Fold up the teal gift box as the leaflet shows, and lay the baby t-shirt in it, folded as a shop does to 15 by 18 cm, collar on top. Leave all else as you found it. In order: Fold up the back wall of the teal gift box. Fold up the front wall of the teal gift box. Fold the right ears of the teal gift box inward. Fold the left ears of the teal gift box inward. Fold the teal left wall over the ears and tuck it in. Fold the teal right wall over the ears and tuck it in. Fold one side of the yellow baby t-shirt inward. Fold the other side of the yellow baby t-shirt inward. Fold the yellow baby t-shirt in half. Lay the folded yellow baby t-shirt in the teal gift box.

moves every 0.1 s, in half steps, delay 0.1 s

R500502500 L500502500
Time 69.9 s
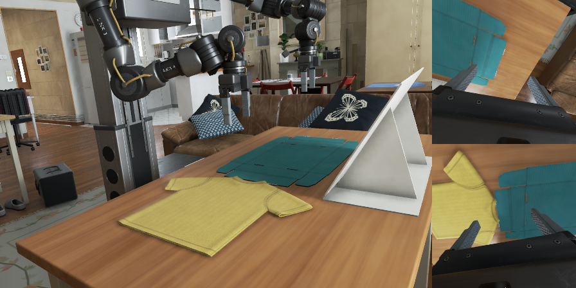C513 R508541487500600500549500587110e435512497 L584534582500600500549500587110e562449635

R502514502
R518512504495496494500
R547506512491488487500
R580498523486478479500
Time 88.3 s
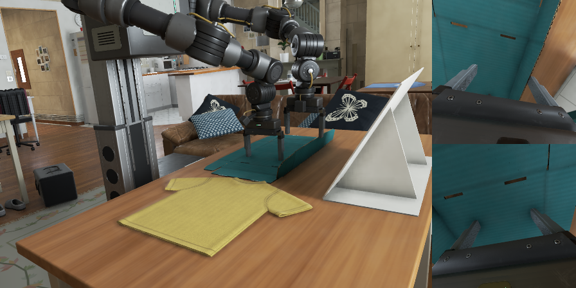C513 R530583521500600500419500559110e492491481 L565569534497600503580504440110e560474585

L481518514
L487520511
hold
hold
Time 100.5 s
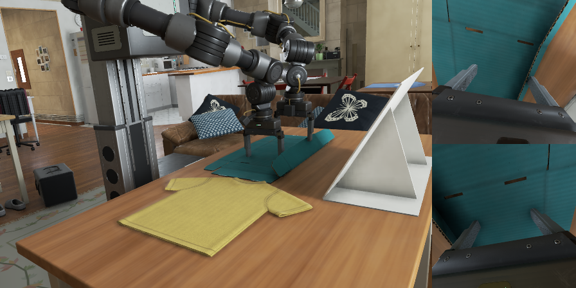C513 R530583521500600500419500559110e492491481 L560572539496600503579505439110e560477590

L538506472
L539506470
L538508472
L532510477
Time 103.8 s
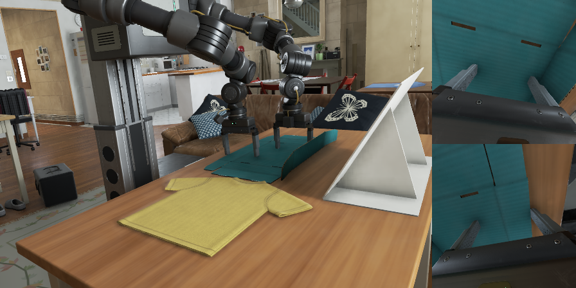C513 R512582533505600497420506560110e493489483 L558583539500600500580500440110e558484591

hold
R506516499
R508516497
R512516495
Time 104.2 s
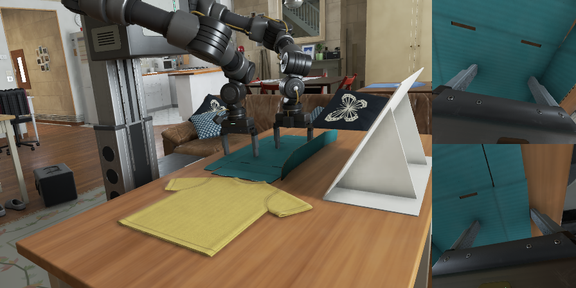C513 R512582533505600497420506560110e493489483 L558583539500600500580500440110e558484591

R511516493
R511516493
hold
hold
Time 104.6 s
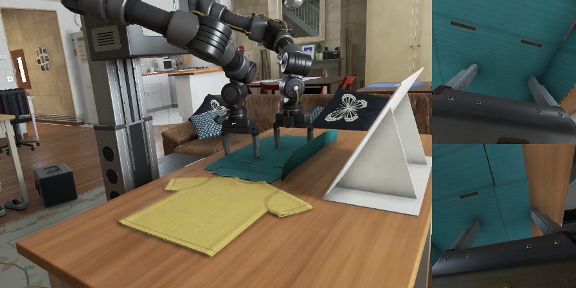C513 R512582533504600497420505560110e493489483 L559583539500600500580500441110e558484591

R509514493
R511512493
R511510493
R512508495 L498536502500502500500
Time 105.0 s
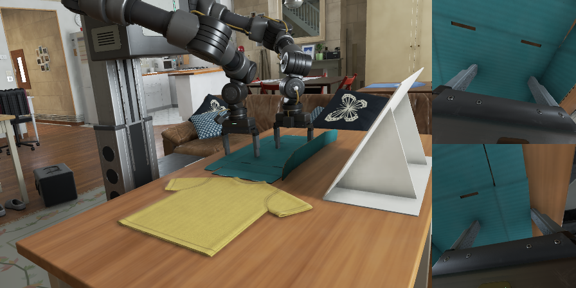C513 R512582532504600497420505560110e494488482 L559583539500600500581500441110e558484591

R510508497
R508508495
R504506498
R504504498
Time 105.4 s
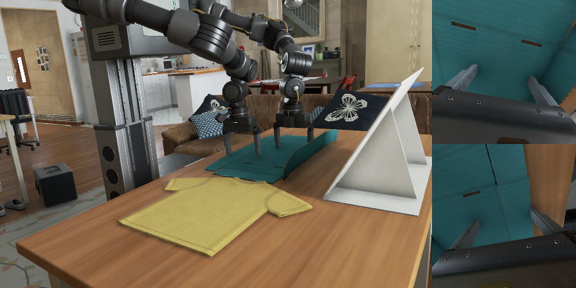C513 R513581532505600497420506560110e494487482 L559583539500600500581500441109e558484591

R506502497
R506502497
R508500495
R508500495
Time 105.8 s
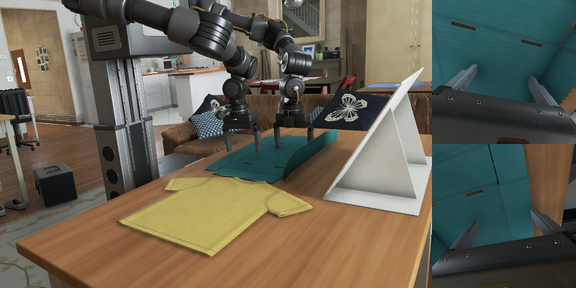C513 R514578531505600497420506560110e494486481 L559583539500600500581500441109e558484591

R510498495
R512498495
R511498493
R513500493
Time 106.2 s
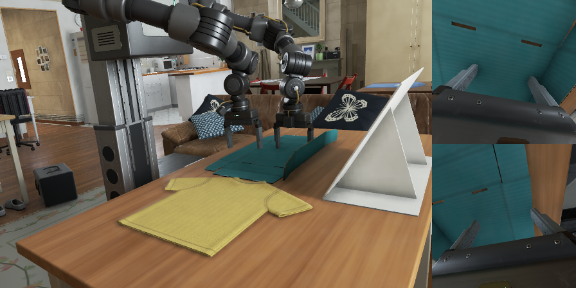C513 R515574530505600497420506560110e495483480 L559583539500600500581500441109e558484591

R513502491
R515502491
R515502491
R515504491
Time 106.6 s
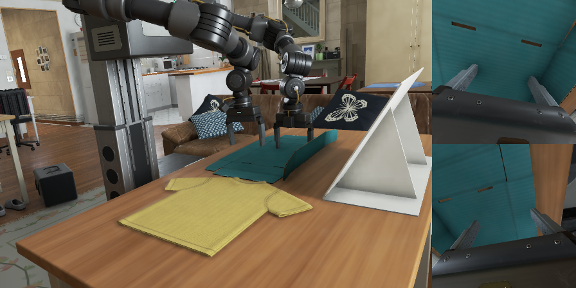C513 R518572529505600497420506560110e496481479 L559583539500600500581500441109e558484591

R517506488
R519508486
R519508488
R519510488
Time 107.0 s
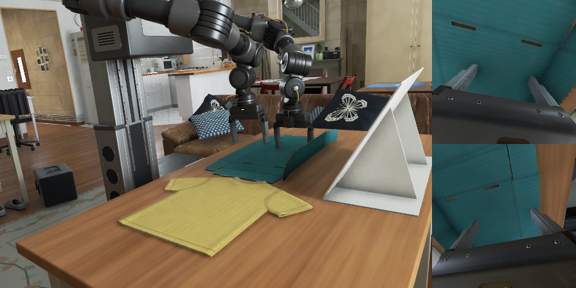C513 R520570527505600497420506560110e496480478 L559583539500600500581500441109e558484591

R519512488
R519514486
R519516486
R519516488
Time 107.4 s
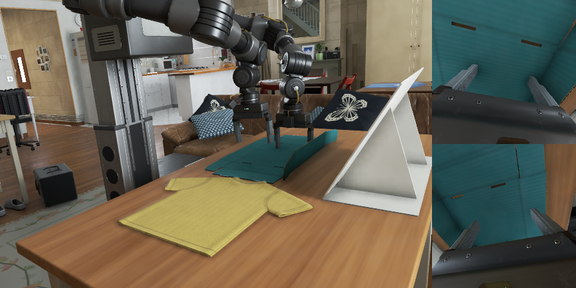C513 R524569524505600497420506560110e496478477 L559583539500600500581500441109e558484591

R513516493
hold
R504516498
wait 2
R486524517 L498536504
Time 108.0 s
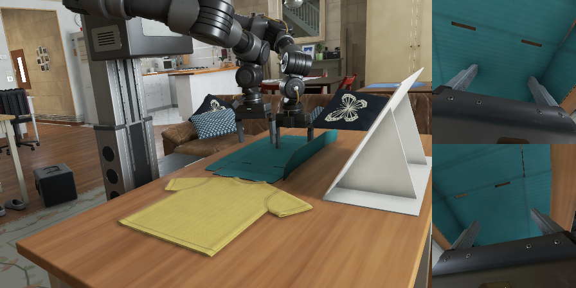C513 R525570523505600497420506560110e496478477 L559583539500600500581500441109e558484591

R469530535e502512522
R456536548500498502500 L498538504
R456536546 L500540504
R459552536
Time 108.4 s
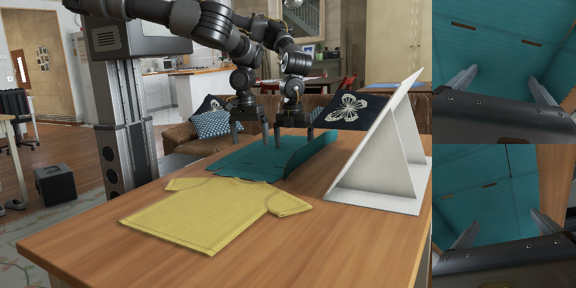C513 R518573531505600496420506559110e496481481 L559583539500600500581500441109e558484591

R464564527 L500542504
R479560514
R493546507
R502536500500498500500
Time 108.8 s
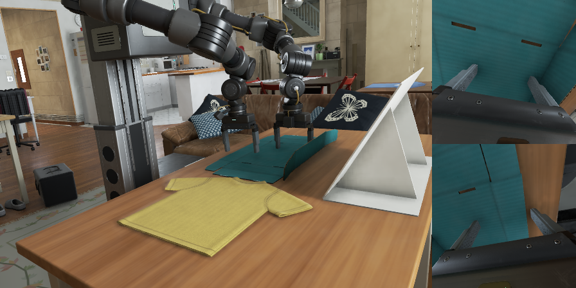C513 R512581535505600496420506559110e494488485 L559583539500600500581500441109e558484591

R504532498
R508526495
R511520493
R515518491
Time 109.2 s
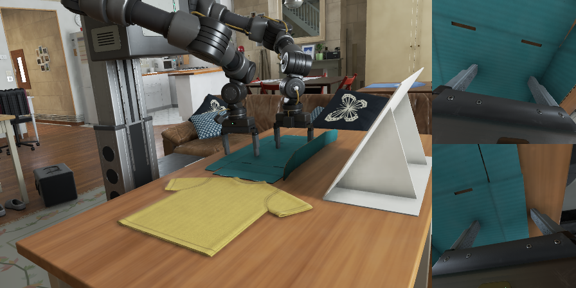C513 R512583535504600497419505558110e494489485 L559583539500600500581500441109e558484591

R517518488
R517518488
R517516488
R515514491
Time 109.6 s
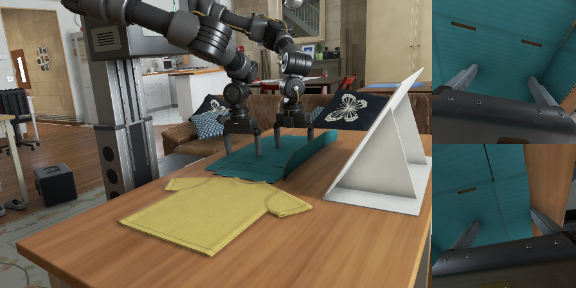C513 R514583534504600497419505558110e494489484 L559583539500600500581500441109e558484591

R515512489
R513510491 L500542504
R511508493
R511506493
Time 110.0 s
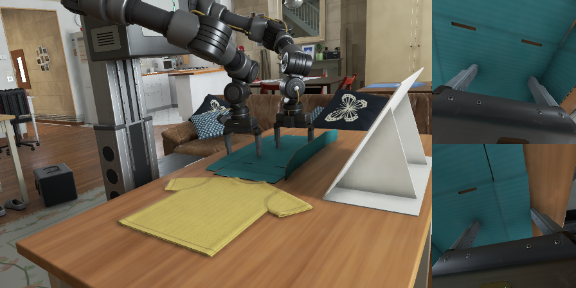C513 R514582533504600497419505558110e494488484 L559583539500600500581500441109e558484591

R511504493
R511504493
R511506493
R511508493
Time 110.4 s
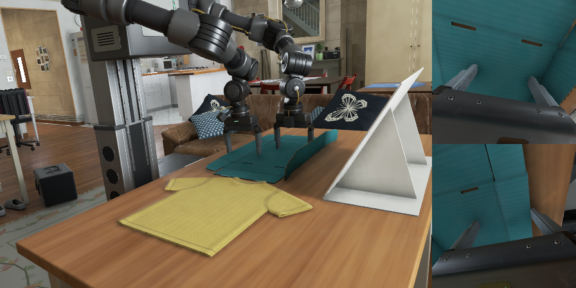C513 R514580533504600497419505558110e494487483 L559583539500600500581500441109e558484591

hold
hold
hold
R515506491
R517500488
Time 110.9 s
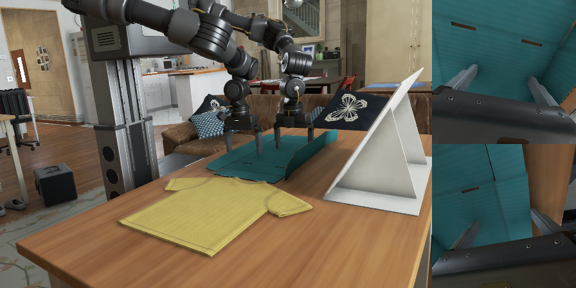C513 R514580533504600497419505558110e494487483 L559583539500600500581500441109e558484591

R521496488
R515498493
R512498495
R512498495
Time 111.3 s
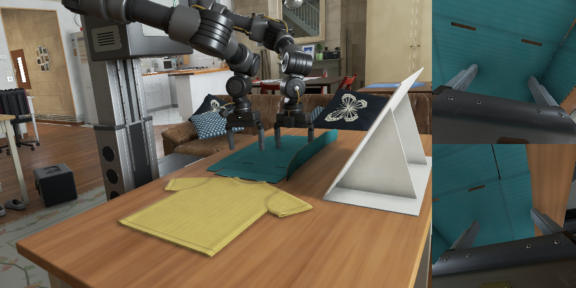C513 R517576531505600497419506559110e495484482 L559583539500600500581500441109e558484591

R513498493
R517500490
R517500488e506480495
R519502490
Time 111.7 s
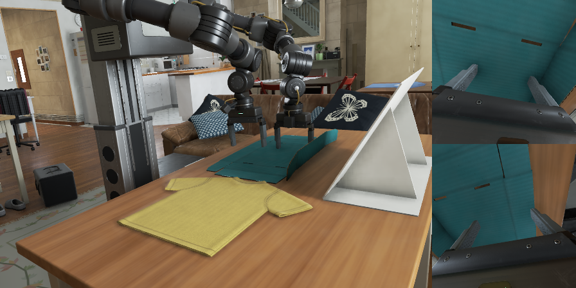C513 R519573530505600496419506559110e496481480 L559583539500600500581500441109e558484591

R519504490
R521508488
R521508486
R521510486
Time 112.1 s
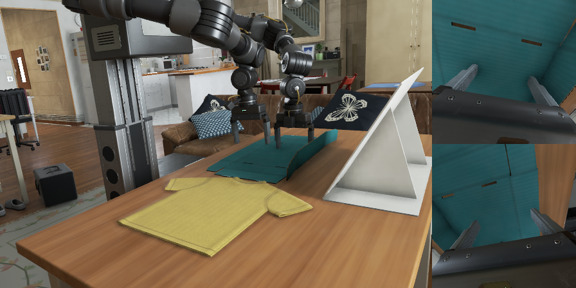C513 R522571527505600496419506559110e497479480 L559583539500600500581500441109e558484591

R521510486
R521512486
R521514488
R519518488
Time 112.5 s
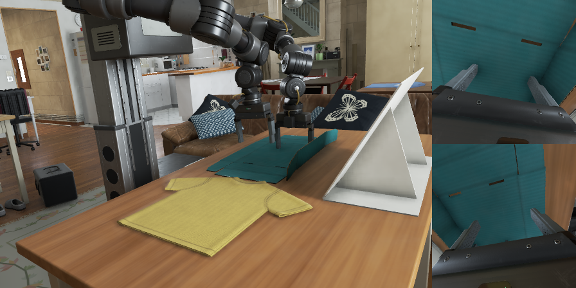C513 R525570525505600497419506559110e497478479 L559583539500600500581500441109e558484591

R513518493
hold
hold
hold
R491516507 L496516504500510500500
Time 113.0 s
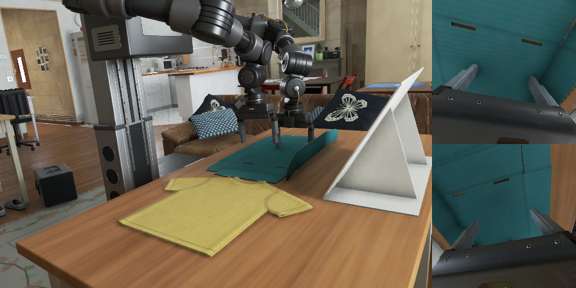C513 R527570524505600497419506559110e497477479 L559583539500600500581500441109e558484591

R477518514 L496492502500520502500
R466518521 L498488498498530502500
R460516524500498500500 L495494492498536504500
R458516526 L493508491498540504500
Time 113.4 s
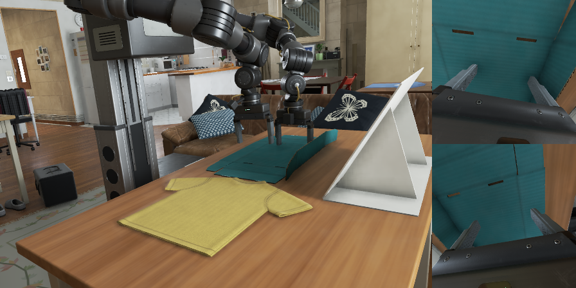C513 R522570527505600497419506558110e496479479 L558579539498600500570501429110e559481591

R460516526e501504512 L495514488498540504500
R464518525500498500500e505494516 L497516490501540506500
R466518525e508488517 L499516488501538506500
R478520520e505494516 L499514486498538504500
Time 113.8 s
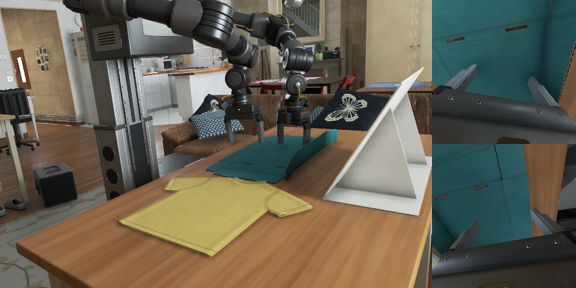C513 R515571532505600497418506557110e497479482 L558580537494600501548503412110e559479588

R491524513e503500516 L499514486498540504500
R503524510 L499514484498540504500
R507524509 L500514482501540506500
R507526509 L500514482499538506500
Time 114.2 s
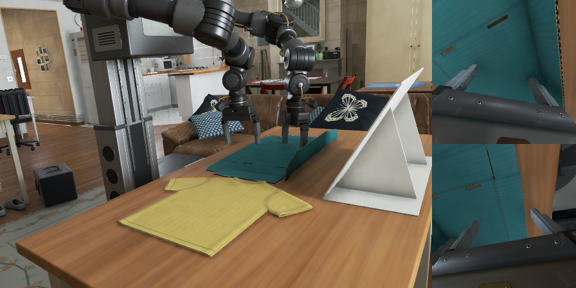C513 R514572535505600497418506557110e498479484 L557579534492600502523504403110e558478583

R507526509 L500516482498538504500
R505526510 L500516480498538504500
R507524509 L502514478500540504500
R507524509 L504514476498540504500
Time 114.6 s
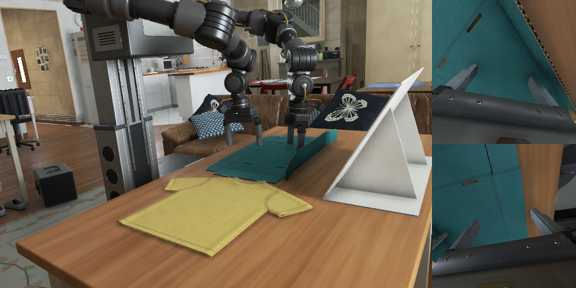C513 R515575537505600497418506557110e498480487 L558580530489599504497503400110e555477576

R507524507e495518511 L504514476498540504500
R505524510 L504514474498538504500
R505522510 L504514474500538504500
R505522512 L506514473500540504500
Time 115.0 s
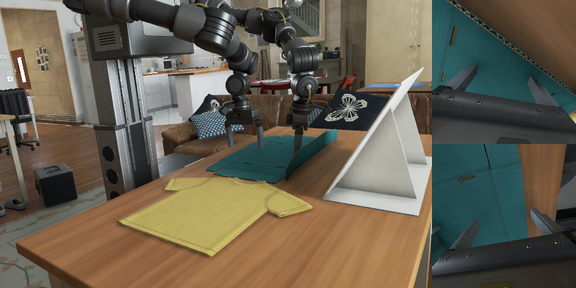C513 R517577538505600497418506557110e497483489 L558580525487599506471502404110e551476568

R505524510 L507514471500540504500
R505524510 L509514469498538504500
R505522510 L509516469498536504500
R505522510 L506522479498524504500
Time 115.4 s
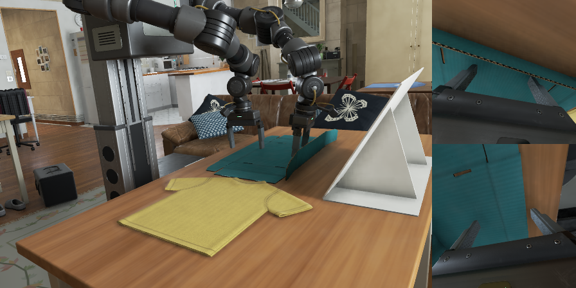C513 R518578540505600497418506557110e497484491 L560580519486599509447500415110e544477557

R505524510 L503528490
R505526506 L500534498500502500500
R504530504 L500536500
R504532500 L498534500
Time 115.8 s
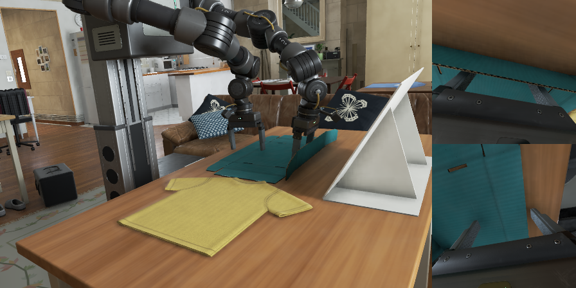C513 R519581542505600497418506557110e496485493 L560582518485598510443500418110e538481553

R502532498 L500538500
L500538500500500500500
hold
R506518497
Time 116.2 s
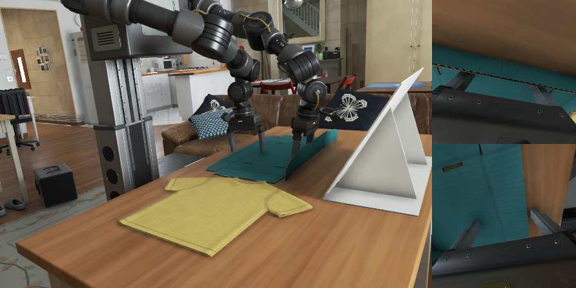C513 R518582542505600497418506557110e496487494 L560582518486599510443500418110e537482552

hold
hold
R499514486
R492512477
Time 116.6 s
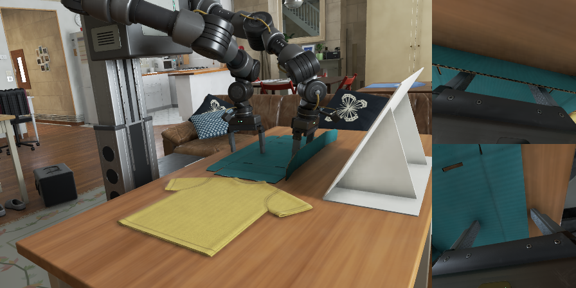C513 R518582541505600497418506557110e496487493 L560582518486599510443500418110e537482552

R491514473
R494518478
R496520482
R496520482
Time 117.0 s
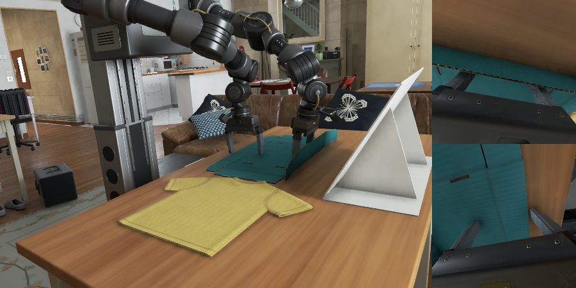C513 R516582537505600497418506557110e495487489 L560582518486598510443500418110e537482552

R501520484
R507520485
R511518487
R515518487
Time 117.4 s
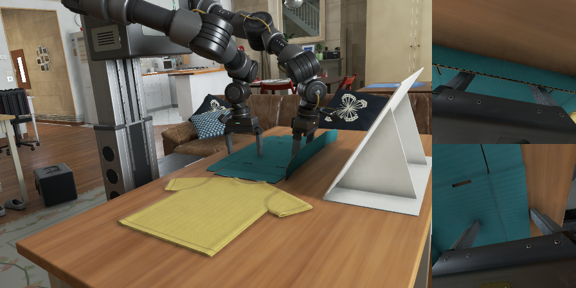C513 R516582535505600497418506557110e495487487 L560582518486599510443500418110e537482552

R515518491
R517518490
R517516490
R515512491
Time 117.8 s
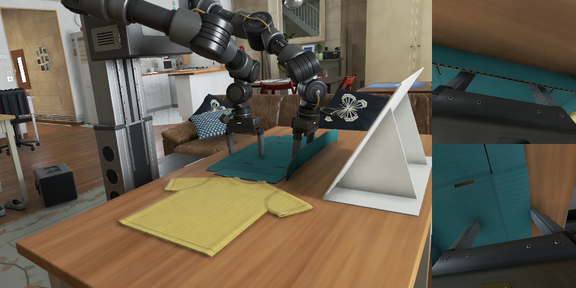C513 R516583535504600497418505557110e495487486 L561582517487599510443500418110e537482552

R513510493
R511508493498500496500
R511506493 L492538505
R511504493495502494500
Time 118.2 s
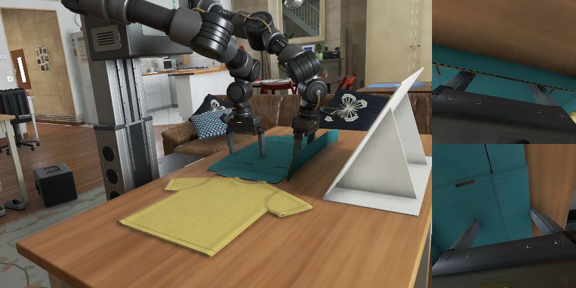C513 R517582534505600497418506557110e495486486 L561582517487599509443500418110e537482552

R511502493495502492500
R511500493495500492500
R513498493495500492500
R515496493493500491500
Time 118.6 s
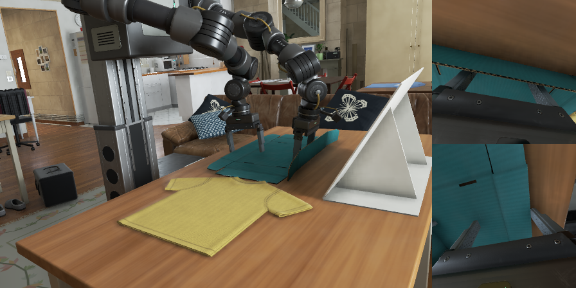C513 R517579534509599494418510557110e496485486 L561582517487599509443500418110e537482552

R515496493493500489500e509482507
R517498490493502489500e509480509
R508506497495500492500e507486509
Re503496506
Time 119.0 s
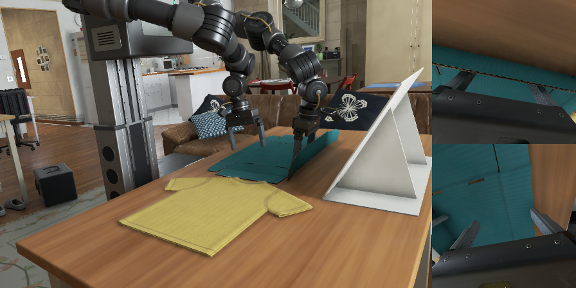C513 R519576533515598490419518556110e497481487 L561582517487599509443500418110e537481552

R502514500
hold
hold
R489532507505500510500 L491540507
R477546516509500515500
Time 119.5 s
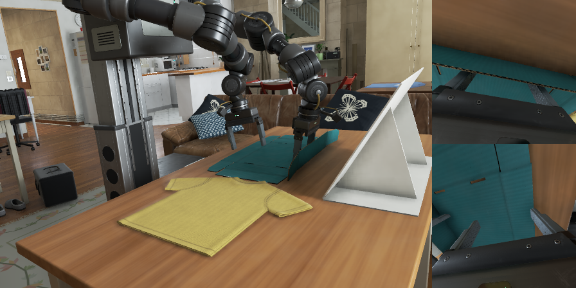C513 R518576533516598490419519556110e497482488 L561582517487599509443500418110e537481552

R481548514509500515500 L489542509
R494538505507500509500 L487542509
R502532500505500508500 L487544509
R504530498505500506500 L487544511
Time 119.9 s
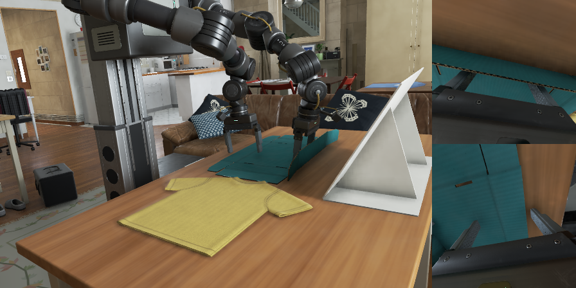C513 R515581536507600495418509557110e495486487 L561582517487599509443500418110e538481553

R508526497
R511522493
R515518491
R517518488500502500500
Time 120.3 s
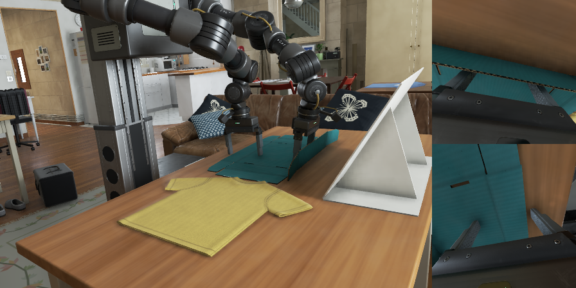C513 R516583535504600497418505557110e495486487 L561582517488599509443500418110e538481553

R517518490
R515518493
hold
R511516493
